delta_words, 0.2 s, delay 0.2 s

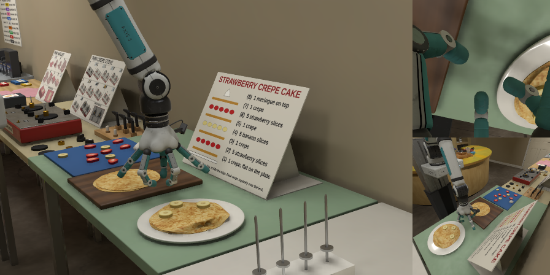R -142 493 1416, 1 100 0, -2 0 -100, 52, tips 0 -34 135, 112 -36 130, 20 27 135, -20 27 135, -112 -36 130. Base. Camera 544, -2 26 97, 100 6 0

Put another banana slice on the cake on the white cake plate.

R left 67 down 1 away 78 ccw 4 open 1t500500500i501500500m500500500r500500500l499500500
